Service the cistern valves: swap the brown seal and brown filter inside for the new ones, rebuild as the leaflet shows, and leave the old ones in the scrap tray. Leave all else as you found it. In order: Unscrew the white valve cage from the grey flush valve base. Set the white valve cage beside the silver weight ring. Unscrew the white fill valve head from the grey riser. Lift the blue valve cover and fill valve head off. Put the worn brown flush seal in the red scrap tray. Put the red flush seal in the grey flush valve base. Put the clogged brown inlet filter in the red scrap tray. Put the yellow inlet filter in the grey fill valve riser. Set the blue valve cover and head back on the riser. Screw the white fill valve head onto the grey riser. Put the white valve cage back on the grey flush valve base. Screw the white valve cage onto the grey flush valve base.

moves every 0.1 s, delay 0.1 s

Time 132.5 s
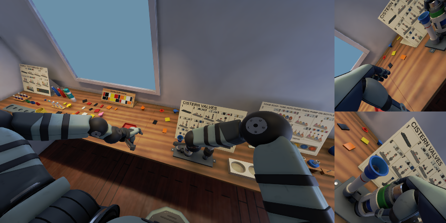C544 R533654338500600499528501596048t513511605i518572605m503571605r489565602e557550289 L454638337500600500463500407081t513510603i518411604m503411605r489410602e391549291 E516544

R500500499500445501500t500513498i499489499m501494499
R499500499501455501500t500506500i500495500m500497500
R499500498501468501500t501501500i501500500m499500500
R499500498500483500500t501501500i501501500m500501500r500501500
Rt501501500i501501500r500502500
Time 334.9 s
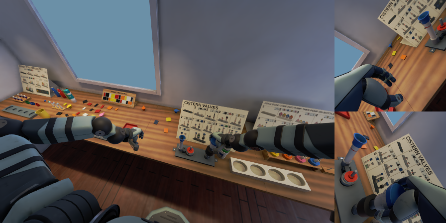C544 R563641331501600499478501597048t512509605i517570605m503569605r489570603e587536269 L457638337500600500464500407028t513481605i520441605m505440605r492466555e389561293 E516544

R501500499500441501500
R501500499500441501500
R500499499500442501500
R500499498500443500500
R500499498500448500500t500503500i500497500m501497500r500497500
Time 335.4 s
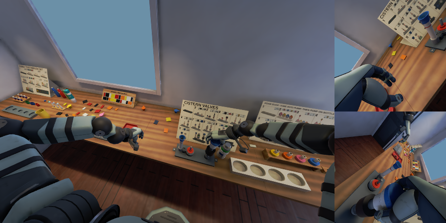C544 R563641332500600500404500528048t512509605i517570605m503569605r489570603e589546274 L457638337500600500464500407028t513481605i520441605m505440605r492466555e389561293 E516544

R500499497499462500500t500506500i500493500m501494500r500495500
R500499497499478500500i500495500m500495500
Rt500499500i500495500m500495500r500495500
R500500498500498500500t500498500i500495500m500495500r500494500
hold
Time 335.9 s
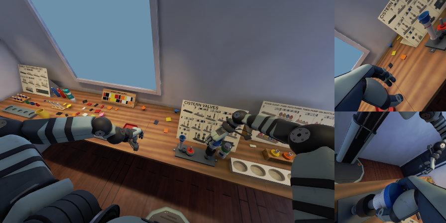C544 R564641331500600500405500470039t513513605i517564605m503564605r489565603e583555281 L457638337500600500464500407028t513481605i520441605m505440605r492466555e389561292 E516544

R499500498500509499500t501511499i500496500m500499500
R499500499500530500500t502529493i500488497m500495498r500497500
R500499498501549500500t503535489i500484495m500493497e521474479
R500499498501557500500t503532489i499482495
R499499498500558500500t503524493i499484496m500496499
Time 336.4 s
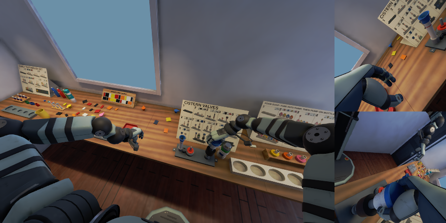C544 R563641331500600500400500508029t512518604i518560605m503559604r489559603e587549276 L457638337500600500464500407028t513481605i520441605m505440605r492466555e389561292 E516544

R498499498500558500500i499486496
R498499498500558499500t503520495i499488497
R498499498500558499500t503517496i499490498m501497499
R498499499500557500500t503514497i499491498m501498499
R498499499501554500500t503513497i500492498
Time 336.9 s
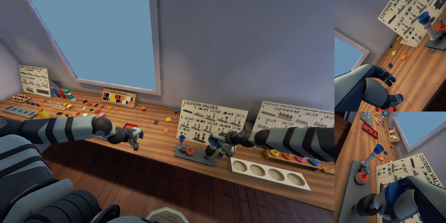C544 R564641331500600499457501590029t512518604i517561605m503559604r489558603e590538268 L457638337500600500464500407028t513481605i520441605m505440605r492466555e388561293 E516544

R498499499501551499500t503512498i500489498
R498499500500550499500t503516496i499487497m500496499
R498499500500551499500t504523493i499483495m500494498
R498498500500553499500i499484496m500495499
R499498501500556500500t504523494i499483496m500493499r500498500
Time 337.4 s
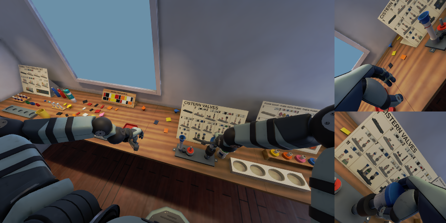C544 R564641331500600500547501588029t512518604i518561605m503559604r489558603e570534277 L457638337500600500464500407028t513481605i520441605m505440605r492466555e389561293 E516544

R499498501501547500500t502510498i500492498m500497499r500499500
R499498500501533499500t500499500i500501500m500501500r500501500
R499498500500517500500
R499499500500507500500t501499500i500501500m501501500r500502500
R500499499m501501500r500502500
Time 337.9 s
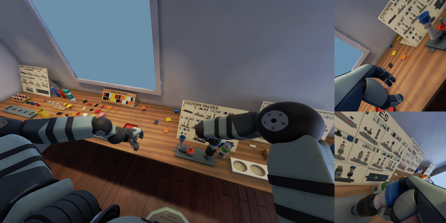C544 R564641331500600500592500538032t511517604i518563605m503561604r489558603e556541284 L457638337500600500464500407028t513481605i520441605m505440605r492466555e389561293 E516544

R501500499500500500500t501498500i500502500m500502500r500503500
R501500499500483500500t501494500i500506500m500506500r500507500
R500500499500461500500t501492500i500508500m500508500r500510500e526486489
R501499498500448500500
R502499498500447501500t500497501i500502501
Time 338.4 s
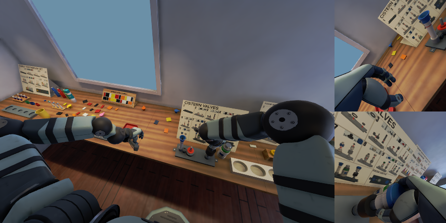C544 R564641331500600500580500560043t512512604i518568605m503567605r489565603e561538282 L457638337500600500464500407028t513481605i520441605m505440605r492466555e390561292 E516544

R502499498500448501500m500501501
R501499498500449500500i500498500
R501499499500449500500
R500499499500446501500
R501499499500443501500
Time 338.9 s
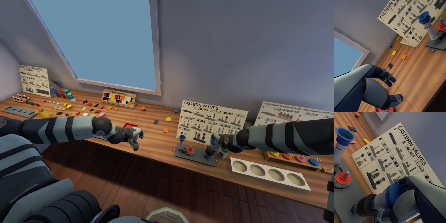C544 R564641331501600499499501600048t512508605i518569605m503570605r489570603e583535271 L457638337500600500464500407028t513481605i520441605m505440605r492466555e389561293 E516544

R501500499501442501500
R500500499500442501500
R500500499500442500500
R500499499500442500500
R500500498500442500500
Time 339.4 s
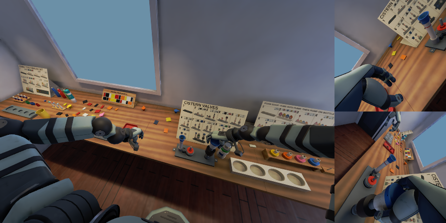C544 R563641331501600500413500550048t512509605i518569605m503570606r489570603e590543272 L457638337500600500464500407028t513481605i520441605m505440605r492466555e389561293 E516544

R500500498499447500500t500502500i500497500m500497500r500497500
R500500498499461500500t500505500i500495500m500495500r500495500
R500499498500477500500t500509500i500495500m500495500
R500499497500490500500t500504500i500495500m500494500r500494499
Rt500498500i500495500m500494500r500494499
